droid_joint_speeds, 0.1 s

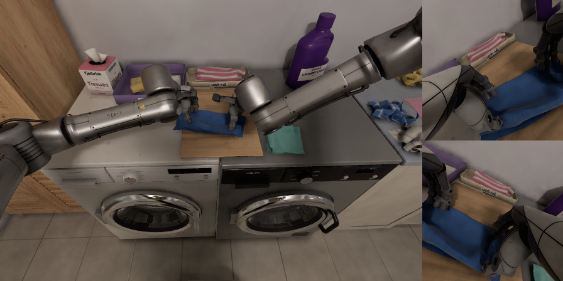R joints 97 45 -119 113 37 -53 132, 667 -72 47, 4 17 -98, 98 -17 1, 55, tips 13 15 134, 25 87 136, 6 87 135, -11 87 131. L joints 56 41 -61 105 39 -68 68, 695 70 48, -2 -16 -99, -99 17 -1, 41, tips 14 -22 134, 25 -79 136, 7 -80 136, -11 -80 132. Torso joints 703. Base. Head 0 49. Camera 135 0 548, 66 0 -76, 0 -100 0

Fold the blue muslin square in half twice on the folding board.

[-0.13, -0.05, 0.01, -0.07, -0.15, -0.04, 0.06, 0.46, 0.000, 0.000, 0.000, 0.000, 0.000, 0.000, 0.000, 0.000, 0.000, 0.000, 0.000, 0.000, -0.05, -0.04, -0.08, -0.09, -0.09, 0.11, 0.02, 0.60, 0.000, 0.000, 0.000, 0.000, 0.000, 0.000, 0.000, 0.000, 0.000, 0.000, 0.000, 0.000, 0.000, 0.000, 0.000, 0.00, 0.00, 0.00]
